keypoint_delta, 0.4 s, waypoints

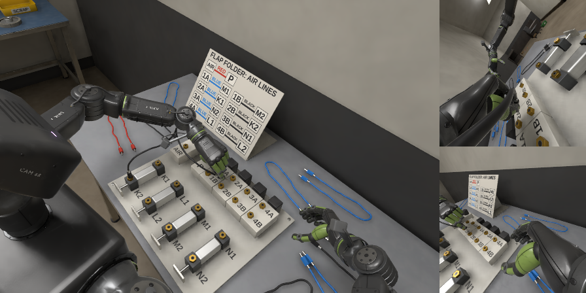R 255 668 376, -60 73 33, 47 -1 88, 60, tips 15 10 125, 21 84 125, 4 85 125, -12 85 122, -28 87 110. L 44 724 580, 47 86 -21, -43 43 79, 0, tips 17 -39 124, 17 -56 125, 7 -45 63, -10 -43 56, -22 -42 51. Base. Camera 826, 4 71 70, 100 -6 0

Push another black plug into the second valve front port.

R500500500497499496501499504t500500500i500500500m500501500r500500500 L514491506468510485476510491t501488495i502512495m500500500r500500501l501500501
